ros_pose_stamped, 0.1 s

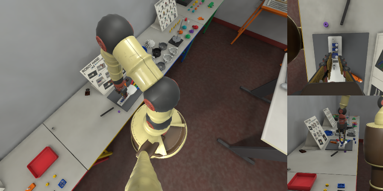R 403 -50 75, -1 0 -100, 100 10 -1, 22. Camera 15 145 973, 26 -31 -91, -77 -64 0
pose: {position: {x: 0.4034, y: -0.0500, z: 0.0747}, orientation: {x: -0.671, y: -0.741, z: 0.002, w: 0.004}}
gripper: {position: 0.0220}

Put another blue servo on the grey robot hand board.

pose: {position: {x: 0.4026, y: -0.0499, z: 0.0640}, orientation: {x: -0.671, y: -0.742, z: 0.001, w: 0.002}}
gripper: {position: 0.0001}
